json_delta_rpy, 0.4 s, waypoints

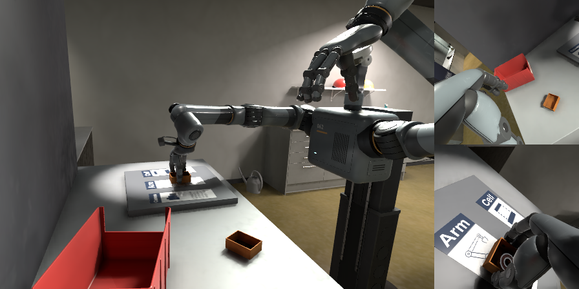R 692 -124 1102, 0 0 -100, 0 -100 0, 44, tips 17 14 123, 26 75 125, 6 75 125, -15 74 121. L 487 362 1421, 0 0 -100, -100 0 0, 96, tips 17 13 122, 29 -106 123, 6 -107 125, -18 -107 121. Camera 887 806 1439, -34 -91 -22, -94 34 3

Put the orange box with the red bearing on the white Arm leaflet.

{"right": {"position": {"x": 0.3, "y": 0.4, "z": -7.8}, "grip": 0.31, "thumb": {"thumb_x": 1.1, "thumb_y": 18.2, "thumb_z": -2.8}, "index": {"index_x": -0.9, "index_y": -10.8, "index_z": -2.0}, "middle": {"middle_x": 0.0, "middle_y": -5.5, "middle_z": -1.3}, "ring": {"ring_x": 0.0, "ring_y": -1.8, "ring_z": -0.3}}, "left": {"position": {"x": -0.1, "y": -0.3, "z": 0.2}}}
